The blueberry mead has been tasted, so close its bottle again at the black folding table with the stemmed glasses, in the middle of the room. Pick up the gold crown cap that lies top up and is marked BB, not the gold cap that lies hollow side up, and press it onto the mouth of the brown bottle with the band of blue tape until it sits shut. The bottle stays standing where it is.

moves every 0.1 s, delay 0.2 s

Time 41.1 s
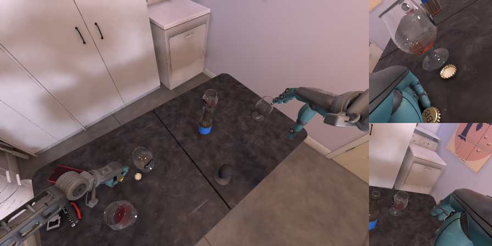C555 R574587315488599511498488599096t515488623i521606624m504606625r487607622e644594245 L429681297500600500439500421016t518477608i518435609m506457569r490460561e376597205

L499462500504500498500m500500497r500499498
L500455500505500498500
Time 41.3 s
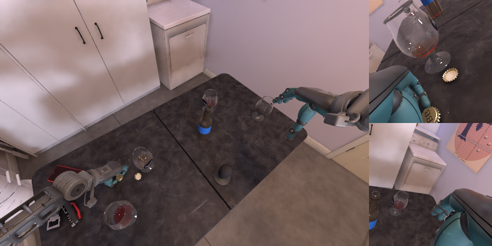C555 R574586315488599511498488599096t515488623i521606624m504606625r487607622e644594245 L429676297501600502439502421016t518476608i517435609m506457566r490459558e375594203

L502449500505500498500
L506447502506499497500t498494496m500499499r500499499
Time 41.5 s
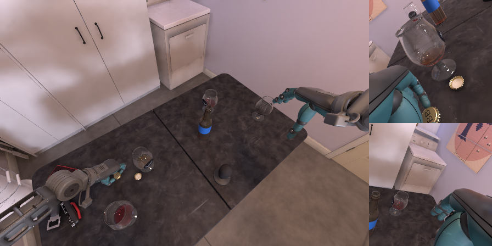C555 R574586315488599511498488599096t515488623i521606624m504606625r487607622e644594245 L429670297501600504439504421016t518476608i517435609m506457565r490459558e374592202

L512448506508499496500
L519452510510499495500
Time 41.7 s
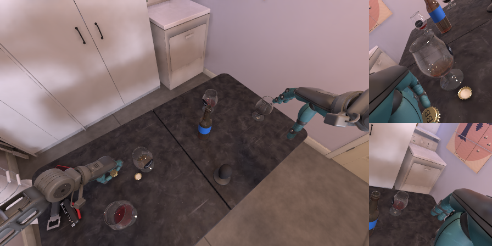C555 R574587315488599511498488599096t515488623i521606624m504606625r487607622e644594245 L430660298503600508439508421016t518476608i517435609m506457564r490459557e373589199

L525456515511499494500e499494504
L531461518512499494500
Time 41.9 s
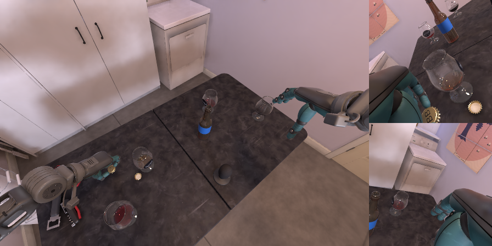C555 R574587315488599511498488599096t515488623i521606624m504606625r487607622e644594245 L433646299506599515440516421016t517476608i517435609m506456563r490458556e371586196

L535465521513499494500
L538469522514498493500
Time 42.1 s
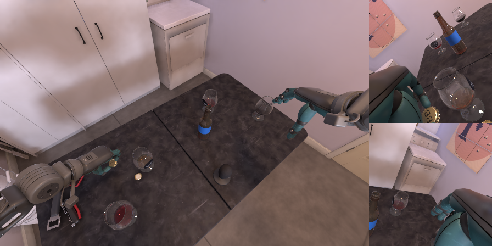C555 R574587315488599511498488599096t515488623i521606624m504606625r487607622e644594245 L437640302509597521441522422016t517476608i517435609m506456563r490458556e371585197

L538470522514498493500
L538470522514498493500
